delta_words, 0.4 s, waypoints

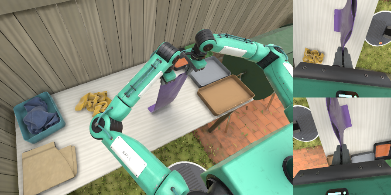R 230 627 555, -11 99 5, -44 -9 89, 3. L 96 628 489, 2 99 11, 44 9 -89, 3. Base. Camera 1067, 2 85 53, 100 -2 0

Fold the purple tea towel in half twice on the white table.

R up 14 away 7 tipnear 1 tipright 1 close 1 L up 14 away 6 tipnear 1 tipright 1 close 1 B500500500
